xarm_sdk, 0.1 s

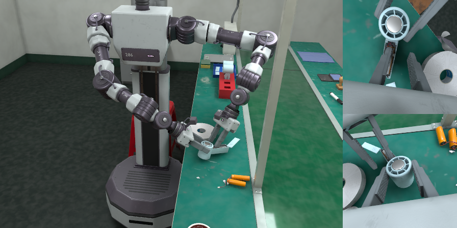R 457 343 801, -12 82 -56, 98 18 6, 51. L 412 367 789, 29 -41 -86, -82 -57 -1, 36. Camera 1569 339 1562, -87 -11 -48, -13 99 1
right.set_servo_cartesian([457.5, 343.1, 801.4, 173.5, -55.7, 106.0])
right.set_gripper_position(414)
left.set_servo_cartesian([411.8, 367.2, 788.6, -179.6, -30.4, -55.6])
left.set_gripper_position(297)

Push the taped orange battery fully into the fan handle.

right.set_servo_cartesian([459.0, 341.5, 802.4, 173.6, -56.0, 105.9])
right.set_gripper_position(258)
left.set_servo_cartesian([409.2, 369.7, 786.6, -179.9, -30.0, -55.2])
left.set_gripper_position(302)
